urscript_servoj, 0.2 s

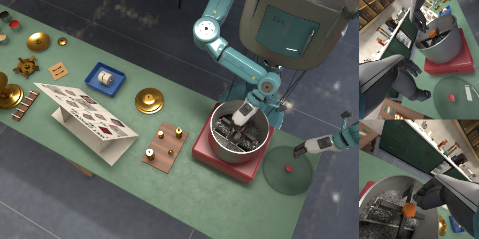R joints 77 6 -93 87 39 -96 108, 495 -5 282, 0 0 -100, 90 -44 0, 0, tips 25 53 118, 20 57 126, 5 43 119. L joints 42 55 -43 100 78 -61 -24, 474 258 284, 0 0 -100, -60 80 0, 56, tips 15 -11 124, 21 -82 125, 4 -82 125. Torso joints 437. Base. Camera 987 14 1360, -35 -20 -92, -47 88 -2
servoj([1.3366, 0.1025, -1.6263, 1.5103, 0.6789, -1.6762, 1.8834]) # right
rq_move(255) # right
set_thumb([0.025, 0.053, 0.118]) # right
set_index([0.020, 0.057, 0.126]) # right
set_middle([0.005, 0.043, 0.119]) # right
servoj([0.7318, 0.9564, -0.7588, 1.7399, 1.3606, -1.0665, -0.4164]) # left
rq_move(107) # left
set_thumb([0.015, -0.011, 0.124]) # left
set_index([0.021, -0.082, 0.125]) # left
set_middle([0.004, -0.082, 0.125]) # left
set_torso([0.437])
set_base([0.000, 0.000, 0.0000])

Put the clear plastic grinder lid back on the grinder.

servoj([1.3477, 0.1072, -1.6120, 1.5219, 0.6924, -1.6862, 1.8709]) # right
set_thumb([0.015, 0.040, 0.124]) # right
set_index([0.021, 0.052, 0.126]) # right
set_middle([0.004, 0.051, 0.125]) # right
rq_move(108) # left
set_thumb([0.015, -0.012, 0.124]) # left
set_base([0.000, 0.000, -0.0001])
